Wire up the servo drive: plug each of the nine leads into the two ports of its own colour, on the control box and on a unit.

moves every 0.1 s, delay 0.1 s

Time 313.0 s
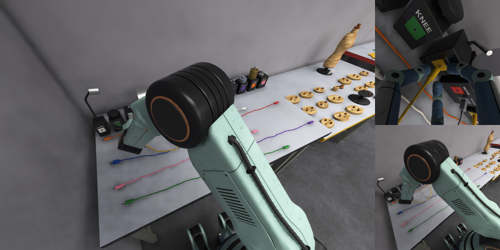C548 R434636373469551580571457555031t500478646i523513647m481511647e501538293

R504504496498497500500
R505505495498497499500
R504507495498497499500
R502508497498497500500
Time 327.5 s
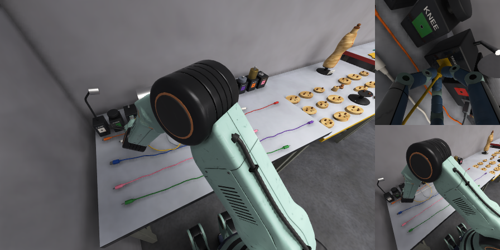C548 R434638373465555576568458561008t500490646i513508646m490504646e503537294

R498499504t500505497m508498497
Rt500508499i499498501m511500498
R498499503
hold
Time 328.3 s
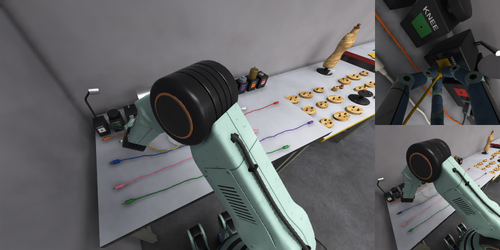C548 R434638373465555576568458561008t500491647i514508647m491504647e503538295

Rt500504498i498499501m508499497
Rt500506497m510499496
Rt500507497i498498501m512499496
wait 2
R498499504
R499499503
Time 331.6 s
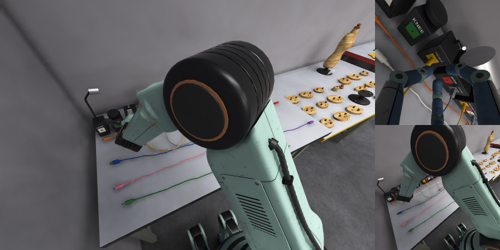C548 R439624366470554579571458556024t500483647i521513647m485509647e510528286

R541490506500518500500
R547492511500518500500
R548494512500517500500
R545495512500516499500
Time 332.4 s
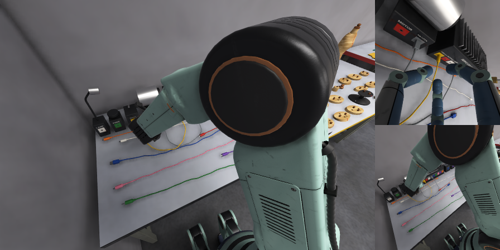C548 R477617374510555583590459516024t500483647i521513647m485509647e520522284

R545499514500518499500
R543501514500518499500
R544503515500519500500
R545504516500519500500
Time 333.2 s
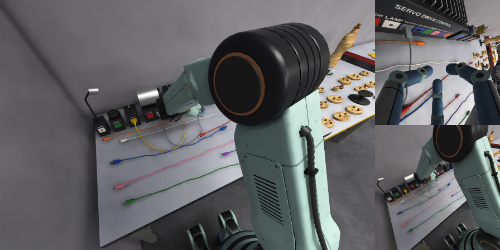C548 R518619386552555565585458467024t500483647i521513647m485509647e523526293

R542506517500518499500
R543506517500518499500
R544506520501516500500
R544506522501515500500
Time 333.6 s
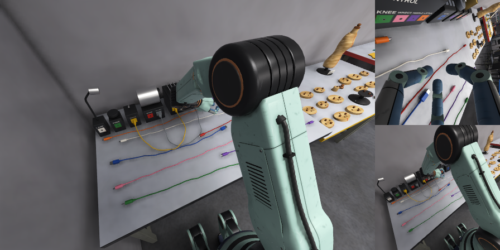C548 R538622393569555547572458445024t500483647i521513647m485509647e525532303

R544508522500513499500
R544510522500512499500
R543512523500511500500
R542514524500511500500
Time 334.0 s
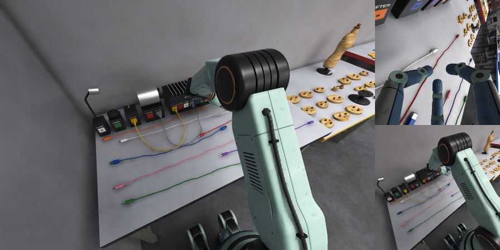C548 R558625402577555532558458431024t500483647i521513647m485509647e529541314

R539518524501512500500
R535522523501512499500
R527523517500509499500
R519522510500506500500
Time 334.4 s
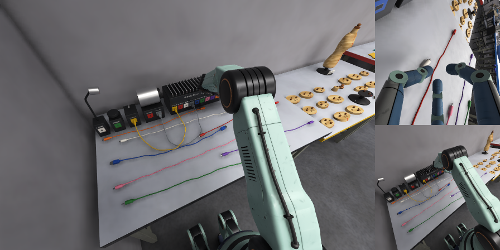C548 R575633412582555517545458421024t500483647i521513647m485509647e535556327

R510517504501503500500
R504512501
R501506500
hold
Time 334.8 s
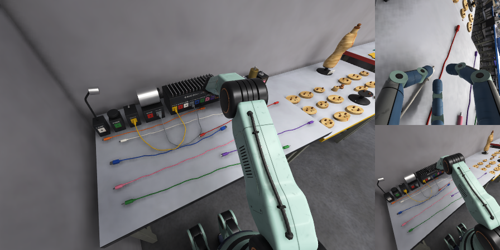C548 R581641415583555512539458418024t500483647i521513647m485509647e537565331

hold
hold
R501500499500499500500
R502501499500498500500
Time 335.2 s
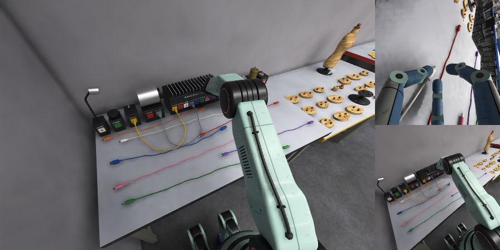C548 R581641415583555512540458418024t500483647i521513647m485509647e537565331

R502503498500496500500
R502504498500494499500
R502505498500495499500
R501506500
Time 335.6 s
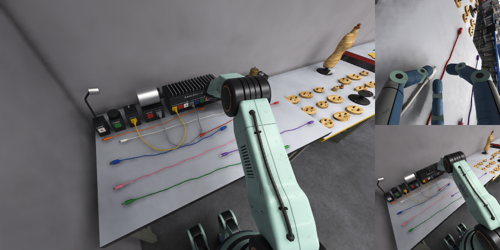C548 R582642414582554518545458421024t500483647i521513647m485509647e538562330

R500507501
R500506501
R500503500500499500500
R500501499
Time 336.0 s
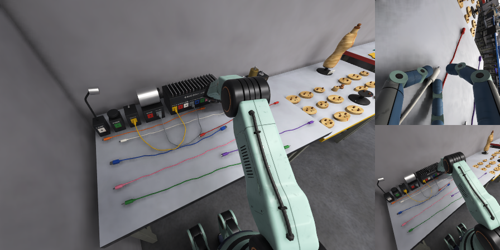C548 R582645415582554519546458422024t500483647i521513647m485509647e538563331

hold
hold
R500500500
hold
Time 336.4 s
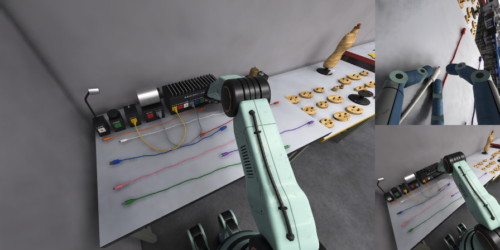C548 R582645414582554519546458422024t500483647i521513647m485509647e538563330

Rt500504500m503498500
hold
hold
Rm502499500
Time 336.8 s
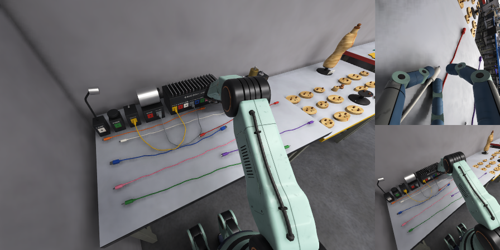C548 R582645414582554519546458422021t500485647i521513647m487508647e538563330

Rt500502499m503498499
Rt500503499m504497498
Rt500504499m505496498
hold
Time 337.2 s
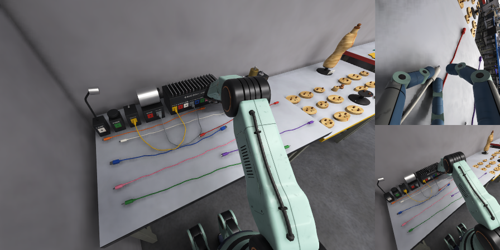C548 R582645414582554519546458422020t500486647i521513647m488507647e538563330

Rt500504498m505495497
hold
hold
R500499500
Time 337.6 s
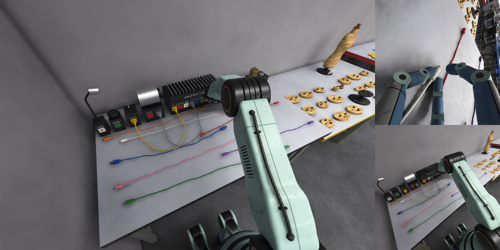C548 R582645414582554519546458422018t500487647i521513647m489507647e538563330

R500498500
R501496499
R501494499
R500491499
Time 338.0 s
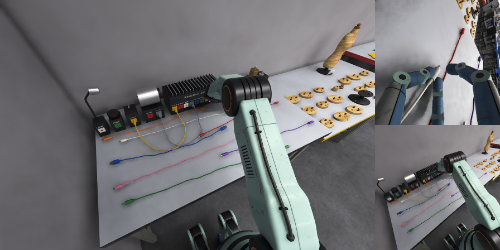C548 R582644414582554519546458422018t500487647i521513647m489507647e538562330

R499490499
R499491499
R499494499
R498496499
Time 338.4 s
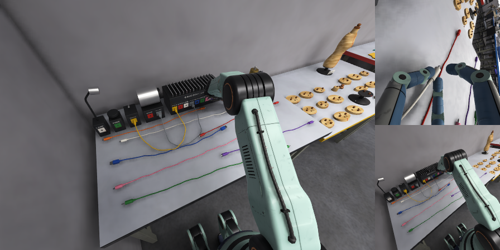C548 R582640414582554519546458422018t500487647i521513647m489507647e538560329

hold
R499499500
hold
hold
R499499500500499500500
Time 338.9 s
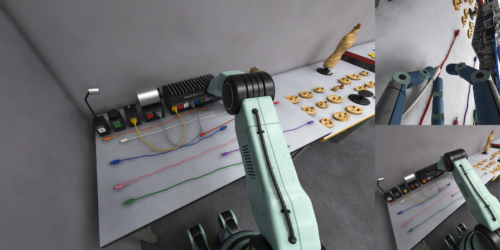C548 R581639413582554519546458422018t500487647i521513647m489507647e538559328

R499498499500497500500
R497496499500493501500
R495495498500490501500
R494494496500487500500
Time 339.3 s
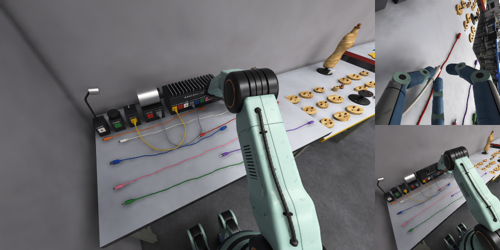C548 R580638413580554526552458426018t500487647i521513647m489507647e538556327

R493493495500485500500
R491492494500485500500
R490492494499484500500
R490493494499484501500
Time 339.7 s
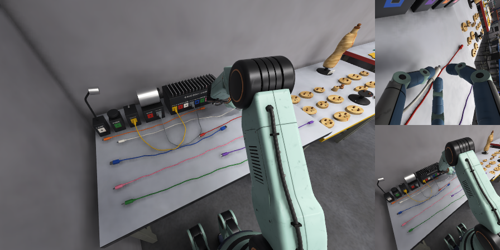C548 R576635412573554543567458439018t500487647i521513647m489507646e538546320

R490494494500484501500
R489494494500484500500
R487494494500484500500
R487494493500484501500
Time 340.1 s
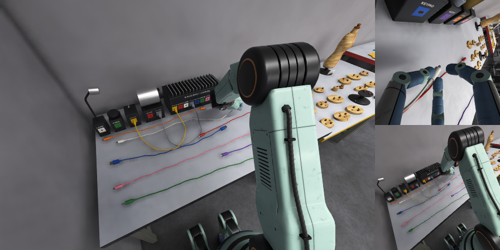C548 R571632410560554559580458458018t500487647i521513647m489507646e539537312

R487494492500484501500
R486494492500484500500
R484495493499484499500
R483495494499485498500
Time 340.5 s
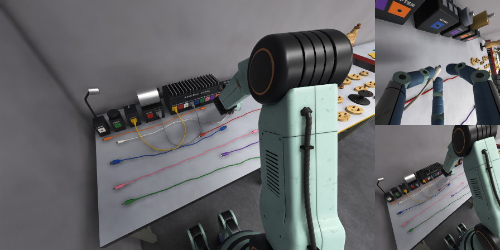C548 R564629407543554572588458479018t500487647i521513647m489507646e540530305

R483495494500485498500
R481495493500484499500
R479495493499484499500
R475496493499484498500
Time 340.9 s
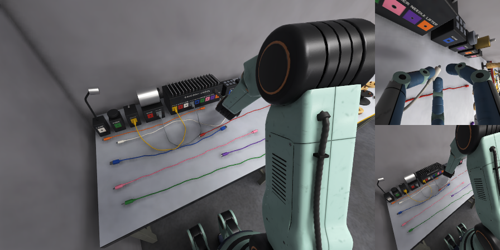C548 R556627404527554580589455500018t500487647i521513647m490507646e541526300

R472497494500484498500
R471497494500484499500
R471497494499483499500
R471497493499483498500
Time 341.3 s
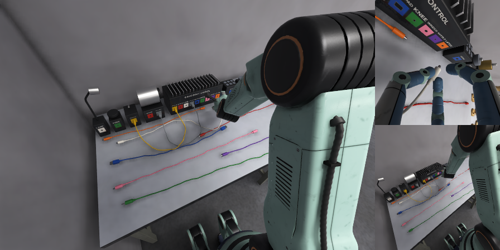C548 R543626401509554584586453521018t500487646i521513647m490507646e541523296

R469498493500484498500
R465499493500485497500
R463501493501487496500
R462503492501488495500
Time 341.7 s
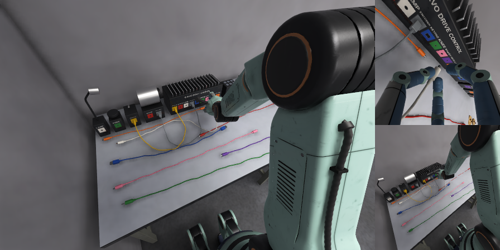C548 R528625398492554584576449540018t500487646i521513647m490507646e540522293

R464505491501488496500
R464507493501488496500
R466510497502488495500
R470516506
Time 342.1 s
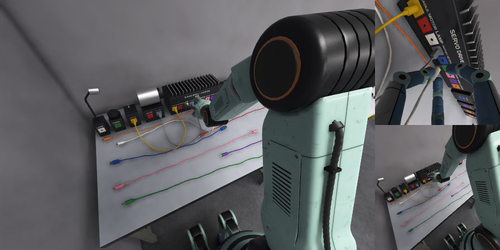C548 R512628395481554582564443552018t500487646i521513647m490507646e536523294

R475521513
R483517517
R489510518500501500500
R494504514
